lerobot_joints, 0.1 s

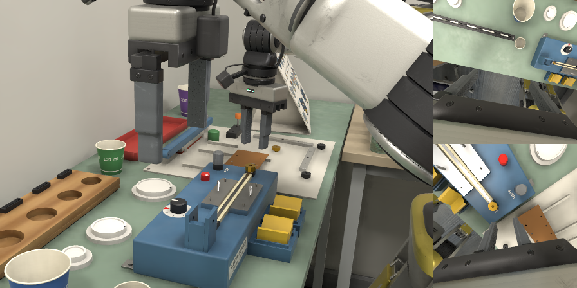R joints 78 41 -79 125 -96 97 16, 340 -123 942, 0 0 -100, 91 -41 0, 34. L joints 157 86 -127 116 -72 115 -147, 302 394 1112, 0 0 -100, 0 -100 0, 110. Torso joints 410. Base. Camera 122 837 1261, 28 -90 -32, -95 -31 4
{"right_j1.pos": 77.5, "right_j2.pos": 41.3, "right_j3.pos": -79.3, "right_j4.pos": 124.9, "right_j5.pos": -96.4, "right_j6.pos": 97.2, "right_j7.pos": 16.3, "right_grip.pos": 31, "left_j1.pos": 157.3, "left_j2.pos": 86.0, "left_j3.pos": -126.8, "left_j4.pos": 116.2, "left_j5.pos": -71.8, "left_j6.pos": 115.1, "left_j7.pos": -147.0, "left_grip.pos": 100, "t1.pos": 409.8, "forward.pos": 0.0, "left.pos": 0.0, "turn_left.pos": 0.0}

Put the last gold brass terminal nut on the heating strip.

{"right_j1.pos": 76.6, "right_j2.pos": 50.8, "right_j3.pos": -78.2, "right_j4.pos": 127.7, "right_j5.pos": -95.9, "right_j6.pos": 96.2, "right_j7.pos": 7.6, "right_grip.pos": 31, "left_j1.pos": 157.3, "left_j2.pos": 86.0, "left_j3.pos": -126.8, "left_j4.pos": 116.3, "left_j5.pos": -71.8, "left_j6.pos": 115.1, "left_j7.pos": -147.0, "left_grip.pos": 100, "t1.pos": 409.8, "forward.pos": 0.0, "left.pos": 0.0, "turn_left.pos": 0.0}
